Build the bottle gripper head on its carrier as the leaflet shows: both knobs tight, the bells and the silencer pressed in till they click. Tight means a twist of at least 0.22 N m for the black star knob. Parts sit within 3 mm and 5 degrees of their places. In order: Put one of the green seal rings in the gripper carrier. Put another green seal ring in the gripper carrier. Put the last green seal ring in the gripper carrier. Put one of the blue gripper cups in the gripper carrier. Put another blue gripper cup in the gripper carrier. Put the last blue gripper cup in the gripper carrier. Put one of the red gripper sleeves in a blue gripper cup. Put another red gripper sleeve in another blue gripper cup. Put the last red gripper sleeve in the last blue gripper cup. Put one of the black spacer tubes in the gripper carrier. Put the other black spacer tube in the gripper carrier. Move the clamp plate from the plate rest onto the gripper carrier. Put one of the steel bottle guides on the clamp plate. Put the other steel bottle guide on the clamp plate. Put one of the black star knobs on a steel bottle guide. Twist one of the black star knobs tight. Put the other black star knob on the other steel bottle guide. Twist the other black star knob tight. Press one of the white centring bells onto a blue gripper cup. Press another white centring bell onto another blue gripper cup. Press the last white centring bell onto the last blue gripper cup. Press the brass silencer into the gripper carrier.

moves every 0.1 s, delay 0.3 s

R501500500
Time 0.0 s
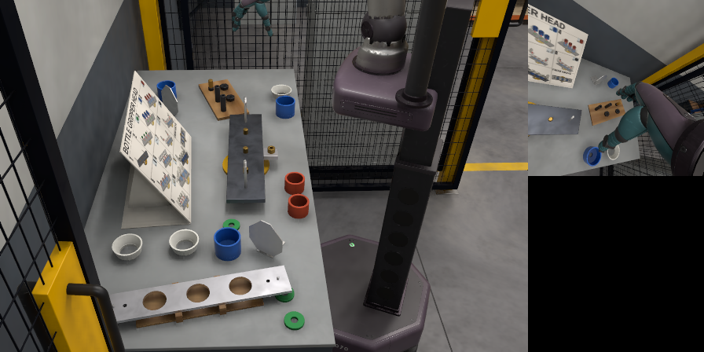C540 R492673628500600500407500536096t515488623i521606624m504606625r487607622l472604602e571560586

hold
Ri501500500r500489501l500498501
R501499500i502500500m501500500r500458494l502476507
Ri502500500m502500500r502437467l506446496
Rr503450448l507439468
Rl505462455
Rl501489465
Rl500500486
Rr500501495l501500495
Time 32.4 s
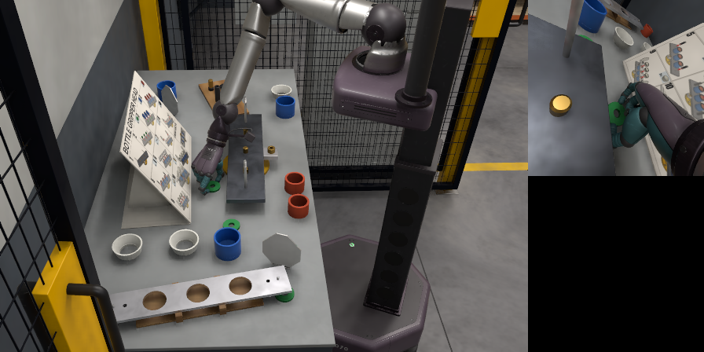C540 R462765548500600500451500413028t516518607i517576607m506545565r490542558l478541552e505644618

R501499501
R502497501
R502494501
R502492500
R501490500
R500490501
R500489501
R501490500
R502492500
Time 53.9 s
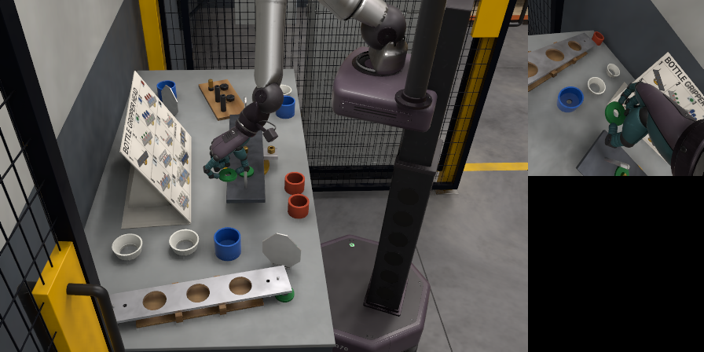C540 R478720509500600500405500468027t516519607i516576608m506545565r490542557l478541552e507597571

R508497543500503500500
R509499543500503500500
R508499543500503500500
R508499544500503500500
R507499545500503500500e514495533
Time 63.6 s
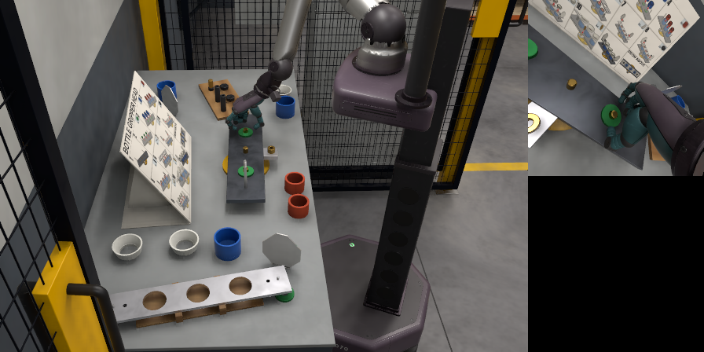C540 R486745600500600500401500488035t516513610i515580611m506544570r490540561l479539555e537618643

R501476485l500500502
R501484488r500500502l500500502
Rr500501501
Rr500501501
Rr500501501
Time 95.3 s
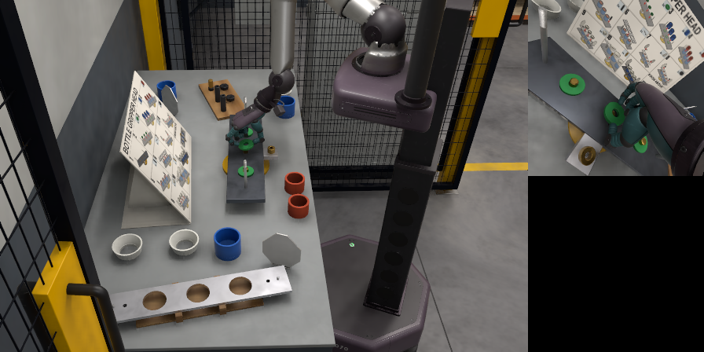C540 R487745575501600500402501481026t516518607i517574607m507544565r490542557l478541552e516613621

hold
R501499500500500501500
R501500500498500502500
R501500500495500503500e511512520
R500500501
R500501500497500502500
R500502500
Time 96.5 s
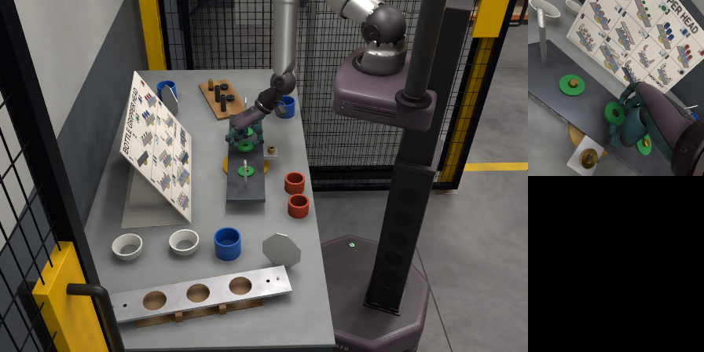C540 R487746575498600495402497481026t516518607i517574607m507544565r490542557l478541552e518618627

R501502500
R501503501
R501504501
R501504501
R500503500
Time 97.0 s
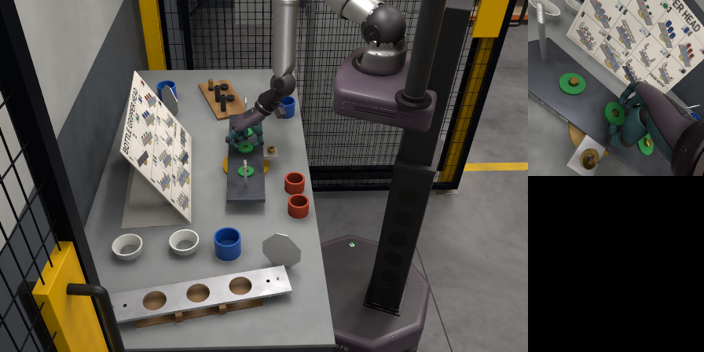C540 R487747575498600495402497481026t516518607i517574607m507544565r490542557l478541552e518619627

R500503500
R500503500
R501503500
R501503500
R500503500
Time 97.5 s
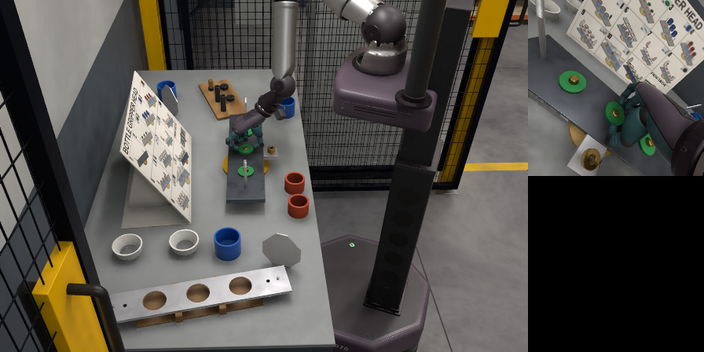C540 R487749575498600495402497481026t517518607i517574607m507544565r490542557l478541552e517621628

R500504500
R500504500
R501504500
R501505500
hold
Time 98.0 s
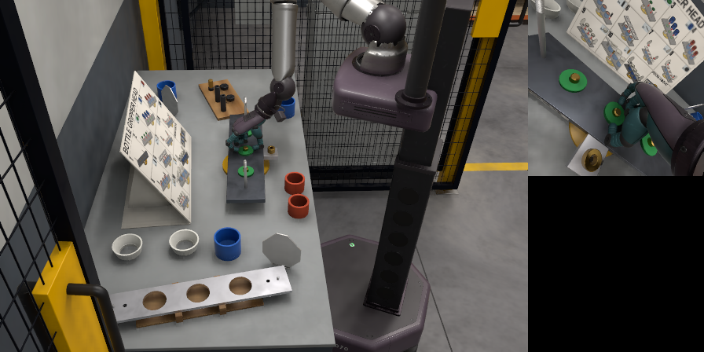C540 R486750575497600495402497481026t517518607i517574607m507544565r490542557l478541552e517623628

R501499500500500500500
hold
hold
hold
hold
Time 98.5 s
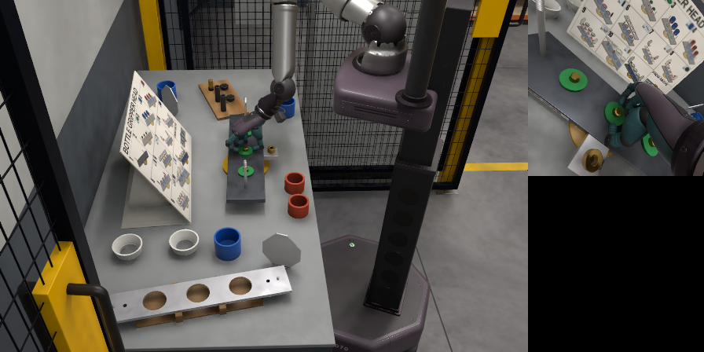C540 R486751575497600495402496481026t517518607i517574606m507544565r490542557l478541552e517624628

hold
Rt499504499i500497499
Rt499502500i500499500
Rt500499500i500501500
Rt500497500i500503500
Rt499495503i499505502
Rt499495503i499506504m500499504r500499502l500499502
Rt499495504i499504504m500500506r500499504l501498503
Rm500499507l501498503
Rt499495504m500500505l501498503
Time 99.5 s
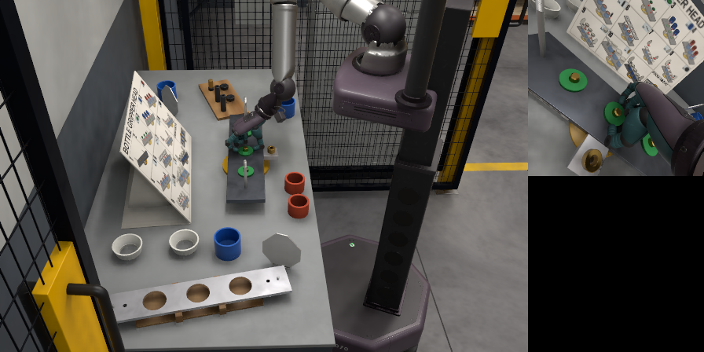C540 R486751575497600495402496481030t516516607i516577607m507544565r490542557l478541552e517623628

R502501500t499494503m500500503r500500502l500500502
R502500500500500500500m500500502r500500502l500500502
R502499500t499493503r500500502l500500502
R503497500t499493502r500500502
R503494500r500500502l500500501
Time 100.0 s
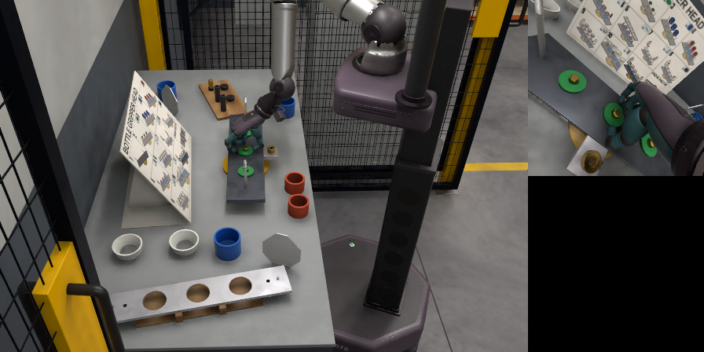C540 R486750575497600495402497481032t516515610i515581611m507544573r490541562l479538557e517622627

R502490500l500501501
R501483499t500501499r500499501
R500476499t501504498r500499501
R500471496502500499500t501504498
R500469491504500497500
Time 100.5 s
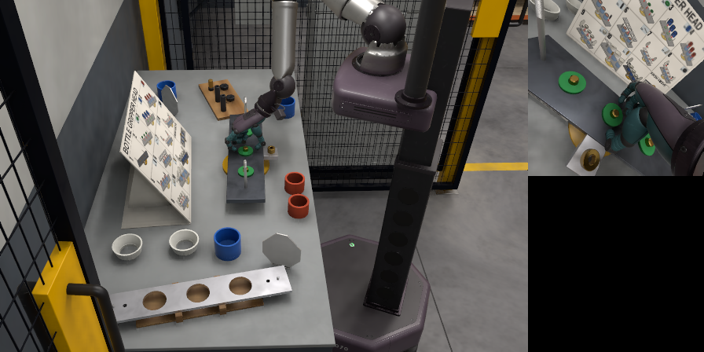C540 R486748575498600495402497481039t515508613i515581611m507543574r490541565l479539559e517620627

R501470487505500497500t500501499
R501472484
R501480488
hold
hold
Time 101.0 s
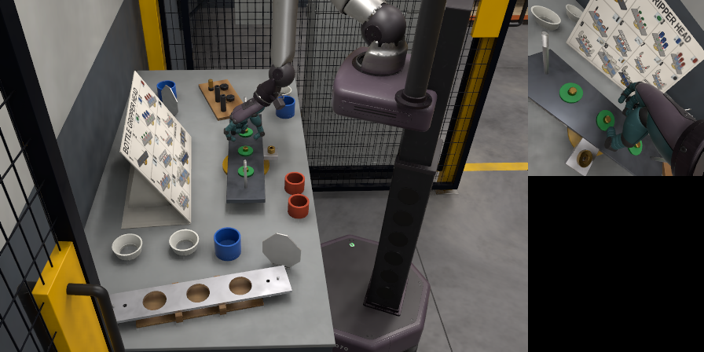C540 R486737573500600499402499481035t516512610i515581611m507543574r490540566l479539559e518606619

hold
hold
Rt500499502i500502503m500500502
Rt501494509i501509511m499502518
Rt501486513i503518513m498522541
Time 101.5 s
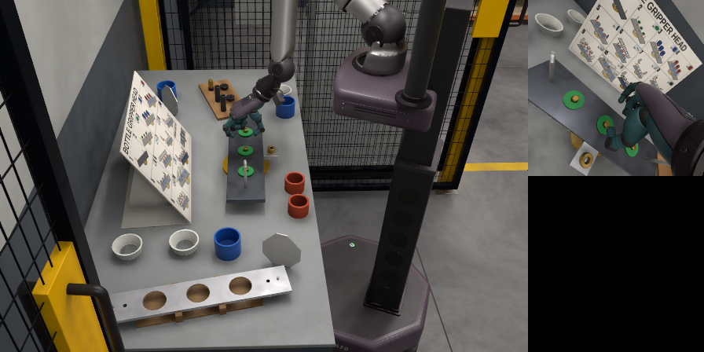C540 R486732570500600500402500481035t515512610i515581611m507543574r490540566l479539559e518600613

Rt499480510i505517509m499545545
Rt499483504i506510503m501554531
Rt500491501i505503501m502538511
Rt500496500i504504500m501522501
Rt500498500i502503499
R501499500t499504501i501497500m500498499
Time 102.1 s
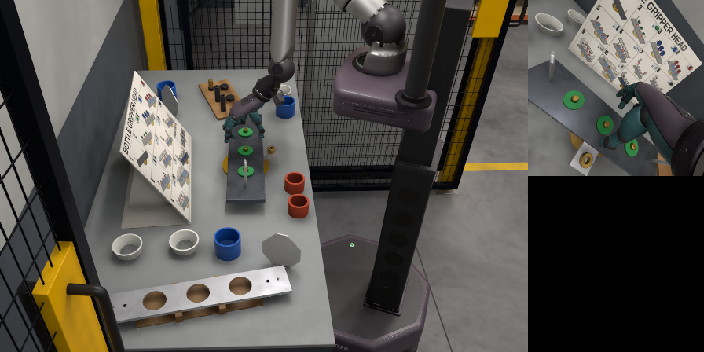C540 R486732570500600500402500481086t515492624i520602625m505584625r490540566l479539559e518600613

R501494497i500495500m500497499
R502488494500499500500t500507501i500498500m500496500
R501479488500497500500i500502499m500497500
R500471483500496500500
R499467477500495500500
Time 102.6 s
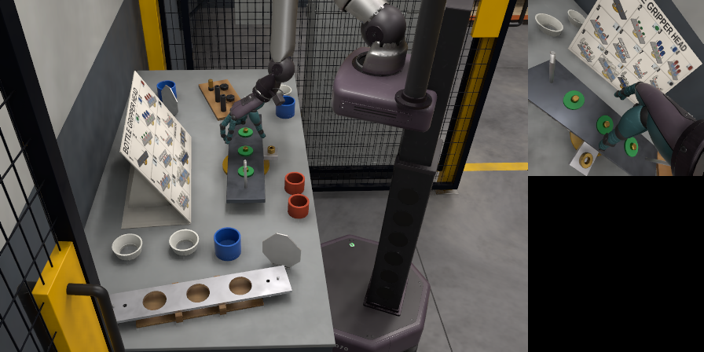C540 R486732569500600500402500481093t515491624i523598627m506601625r490540566l479539559e518600613

R499465473500495500500t500498500i500508498
R499468469500494500500t500504501i500504499m500496500r500500499l500500499e515470472
R499471467500495500500t500500499i501502498m500499500r500500501l500499500
R498476463499495500500t500500499m500501500r500500501
R497481460499495500500t500496499i500501499m500501500l500500501
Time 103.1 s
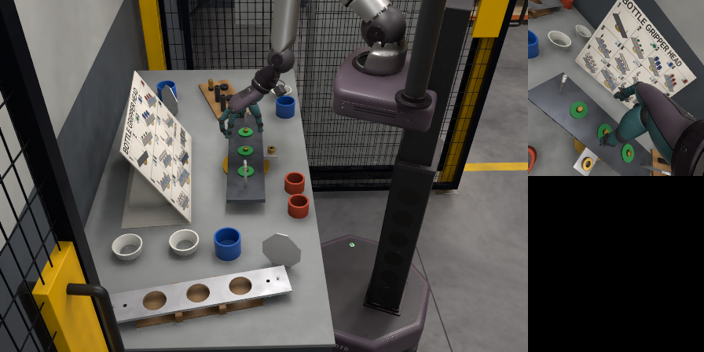C540 R486720562501600500403501476087t515495625i523597627m506598625r490540566l479539559e523588604

R495487455500495500500t500499500i500500499m500501500
R493493453500495500500i500499500
R494497452500496500500
R496499453500496500500
R497499453500496501500
